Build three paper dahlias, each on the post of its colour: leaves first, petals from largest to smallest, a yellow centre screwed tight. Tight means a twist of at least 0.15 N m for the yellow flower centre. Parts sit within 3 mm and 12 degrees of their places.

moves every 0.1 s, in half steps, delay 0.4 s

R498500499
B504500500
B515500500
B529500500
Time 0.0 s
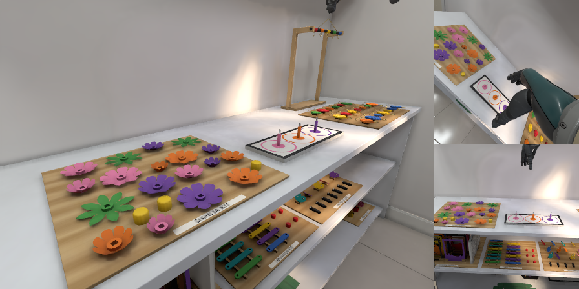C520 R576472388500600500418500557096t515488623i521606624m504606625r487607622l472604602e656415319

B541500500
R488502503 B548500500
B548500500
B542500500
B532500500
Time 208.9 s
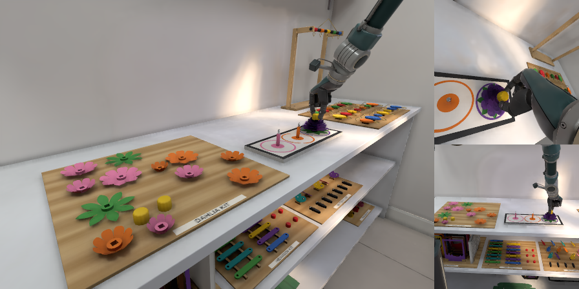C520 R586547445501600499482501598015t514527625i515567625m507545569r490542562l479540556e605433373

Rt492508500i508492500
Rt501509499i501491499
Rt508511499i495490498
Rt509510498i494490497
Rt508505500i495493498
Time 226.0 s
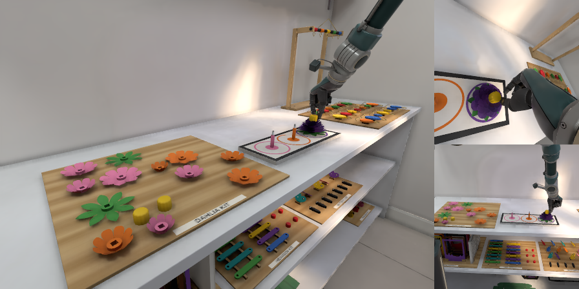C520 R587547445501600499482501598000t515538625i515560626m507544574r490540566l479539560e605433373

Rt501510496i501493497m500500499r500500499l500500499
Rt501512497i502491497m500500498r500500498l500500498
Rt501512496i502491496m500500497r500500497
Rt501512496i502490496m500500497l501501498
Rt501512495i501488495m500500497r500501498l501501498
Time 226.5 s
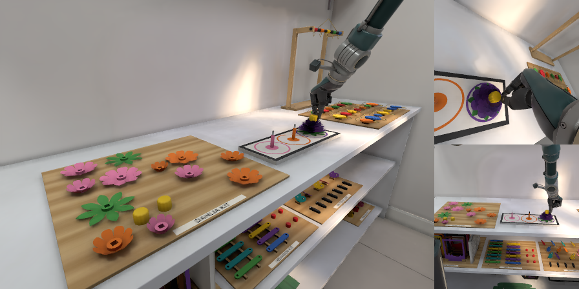C520 R587547445501600499483501598000t515540625i516553626m507544574r490540566l479539559e605433373

Rt501513495i501487495r500501498
Rt502514495i502486495m500500498l500500498
Rt502515494i503485494r500500498l500500499
Rt502516494i503484493m500500498l500500499
Rt503517493i503483492
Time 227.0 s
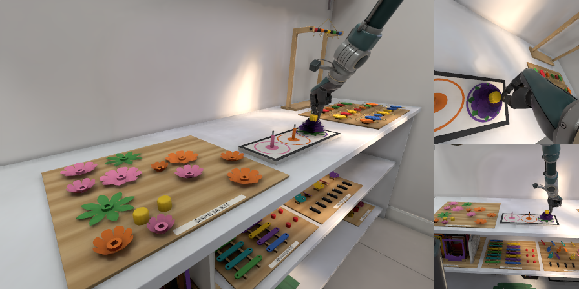C520 R586547445501600499482501598000t514544624i516553626m507544570r490541562l479540556e605433373

Rt503518493i503482492r500501499l500501499
Rt503519492i503481492m500500499
Rt503520491i504480491r500501499
Rt503521491i504479490m500500499r500500499l500500499
Rt504522490i505478489m500500499
Rt504523490i504477489m500500499r500500499
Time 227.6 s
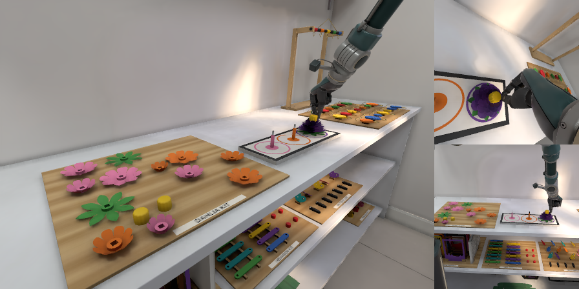C520 R586547445501600499482501598000t514544624i516553625m507544567r490541560l479540555e605433373

Rt505524489i505476488m500500499l500500499
Rt505525488i505475487m500500499r500501499
Rt505525487i505474486r500501499
Rt505526487i505473486m500501499r500501499
Rt506527486i506472485m500501499r500500499l500501499
Rt506528485i506471484m500501498
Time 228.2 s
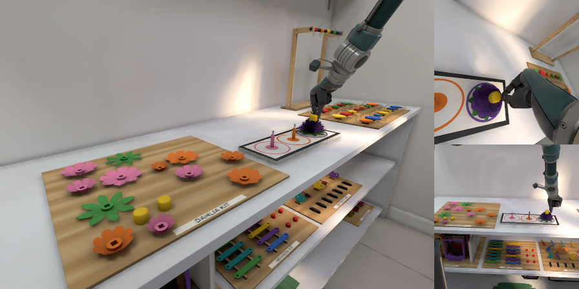C520 R587547445501600499482501598000t513545624i516553625m507544566r490542559l478541553e605433373

Rt506529485i506470484r500500499
Rt506530484i506470483
Rr499501499
Rl501500499
Ri506470483
Rt508529485m500500499r500500499
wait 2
R498498499500502500500
R498496499500504500500
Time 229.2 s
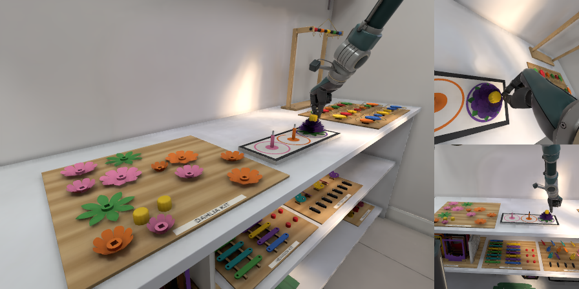C520 R587547445501600499482501598000t511546623i517553625m507545563r490543556l478542551e605433373

R499496497500506500500
R499498497500508500500
R499498497500508500500
R499498497500508500500
R501498498500508500500
R501498498500508500500
R499498497501508498500
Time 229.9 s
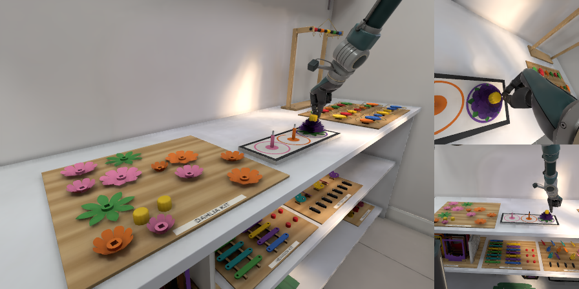C520 R586547445501600498487502599000t511546623i517553625m507545562r490543556l478542551e605433374

R497498497501508498500
R499498497500508500500
R499498497500508500500
R501500498500508500500
R499500497500508500500
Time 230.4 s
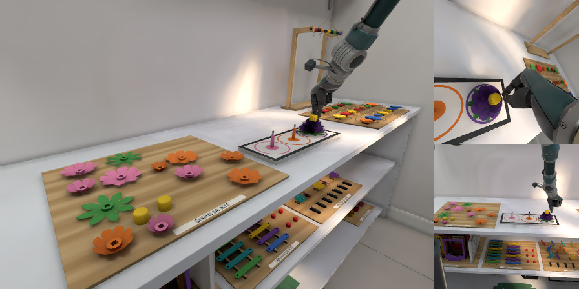C520 R587547445501600499494502600000t511546623i517553625m507545562r490543556l478542551e604432374

R499498497500508500500
R499498497500506500500
R500498496500508500500
R500498496500508500500
R499498497500508500500
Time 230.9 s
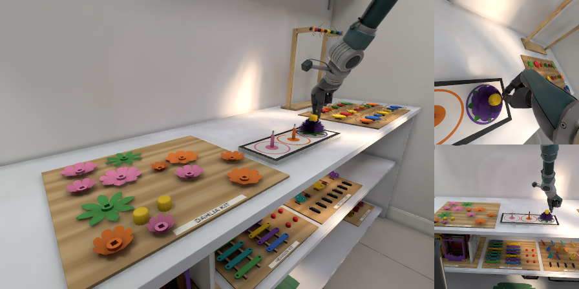C520 R586547445501600498502502600000t511546623i517553625m507545562r490543556l478542551e604433374

R499500497500508500500
R499500497501508498500
R499498497503508499500
R499498497502506501500
R502498496500506500500
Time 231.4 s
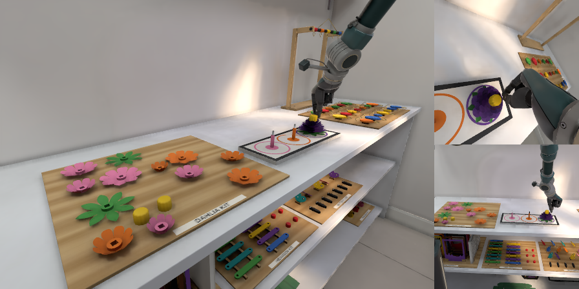C520 R586547445501600498509502600000t511546623i517553625m507545562r490543556l478542551e604433374

R502500496500508500500
R499500497500508500500
R499498497500508500500
R499498497500506500500
R499498497
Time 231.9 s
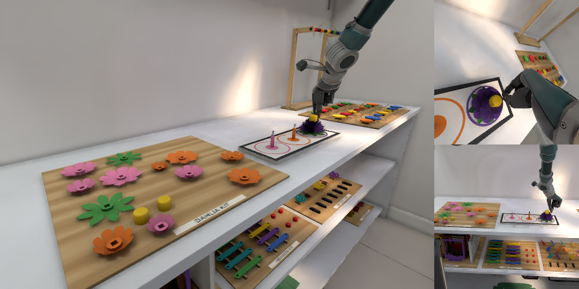C520 R587547445501600499516501599000t511546623i517553625m507545562r490543556l478542551e604433375

hold
hold
hold
Rt507523488i505475486m500499501r500500501l500500501
Rt505502497i501495496m500501504r500500503l500499503
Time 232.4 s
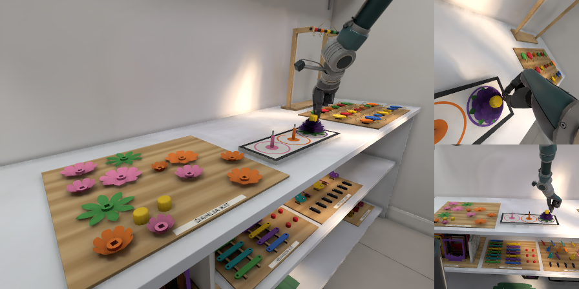C520 R586547445501600498521501598000t511546623i517553625m507545562r490543556l478542551e603433375

Rt505482501i499516500m499499509r500498507l501498507
Rt503476502i498523501m499499510r500497508l501498505
Rt501475502i498521501r500498506l500499502
Rt500479500r500499503l500500502
Rt501485499m500500501r500500502l500500502
Rt501490499l501499502
Rl500500502
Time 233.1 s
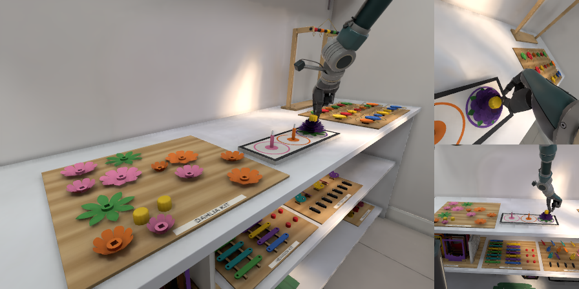C520 R586547445501600498521501598012t515530624i516569626m506544572r490540564l479540557e603433375

Rl500500501
Rt502499500
Rt502501501
Rt502502501
Rt502504501
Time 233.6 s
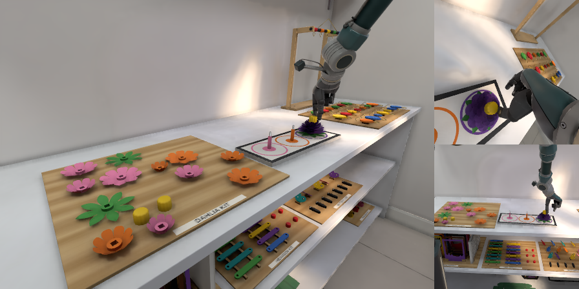C520 R586547445501600498521501598033t514512623i515576625m506544574r490540566l479539559e603433375

Rt502504500
Rt502505500
hold
Rt502504500
hold
Rt501502500
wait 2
R499498497500486500500
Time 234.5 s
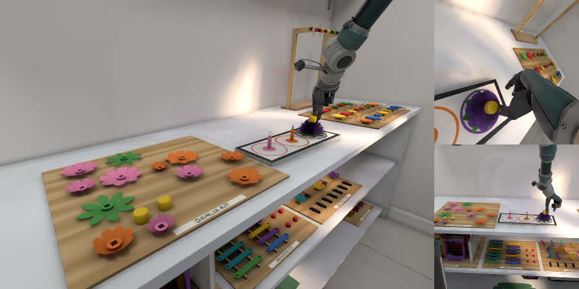C520 R586547445501600498521501598026t516519624i515576625m506544574r490540566l479539559e603433375

R499498497500472500500
R502498496500468500500
R502500496500468500500t499499500
R499500497500466500500
R499498497500466500500
R501496498499468502500
R501496498499468502500
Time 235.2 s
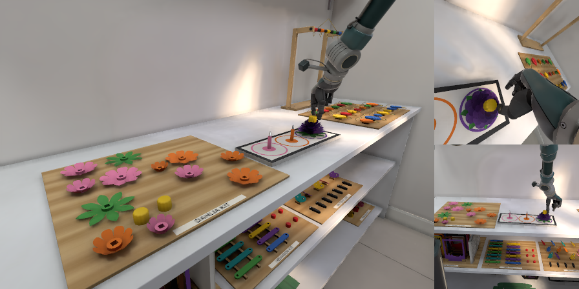C520 R586547445501600498502502600026t516519624i515576625m506544574r490540566l479539559e604432374

R499496497500468500500
R499496497500468500500
R500496496500466500500
R497494497499468502500
R497494497499482502500
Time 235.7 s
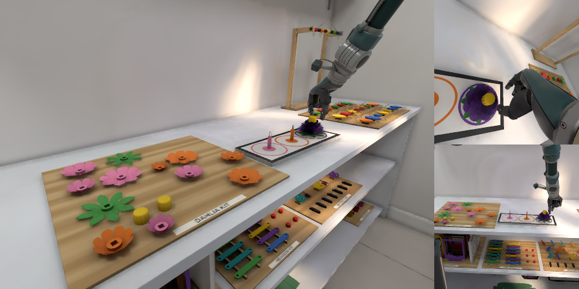C520 R586547445501600498472502596027t515518624i515576625m506544574r490540566l479539559e606434373

R499494497500494500500
hold
hold
hold
hold
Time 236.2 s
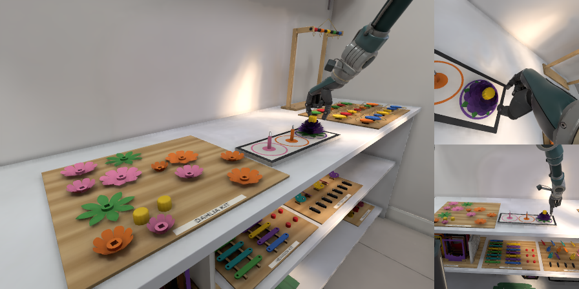C520 R587548445501600498450502587027t515518624i515576625m506544574r490540566l479539559e607437372

R495492496
R495490496
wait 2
Rt500501500i500499500
Rt500505500i500496500
hold
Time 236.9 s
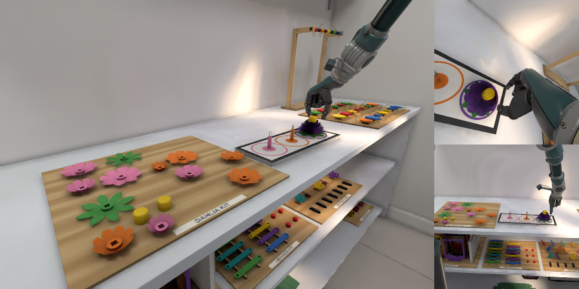C520 R586547445501600498450502586027t515518624i515576625m506544574r490540566l479539559e607437372

Ri500496500
Rt500504500i500496500
Ri500496500
Rt500504500i500496500
Rt500504500i500496500
Ri500496500
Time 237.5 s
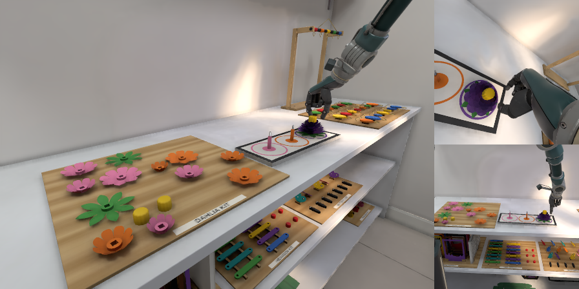C520 R586547445501600498450502586020t515523624i515572625m506544574r490540566l479539559e607437372

Rt500504500i500496500
Rt500504500i500496500
Ri500495500
Rt499504500i500495500
Rt499504500i500495500
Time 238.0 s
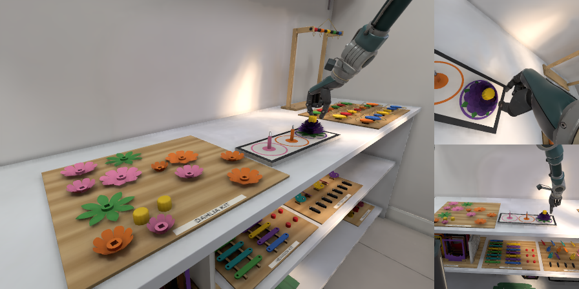C520 R586547445501600498450502586012t516528624i515566625m506544574r490540566l479539559e607437372

Rt499504500i500495500
Rt500504500i500495500
Rt500504500i501495500
Rt500504500i501495500
Rt500504500i501495500
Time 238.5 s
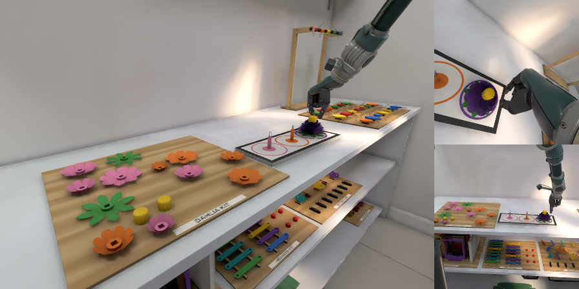C520 R586547445501600498450502586004t515533624i516560626m506544574r490540566l479539559e607437372

Rt500505500
Rt500502499i500496499
Rt501512496i502487495m500500499r500500498l500500499
Rt502522490i504476489m500500497r500500497l501500497
Rt505532484i507468482r500500497
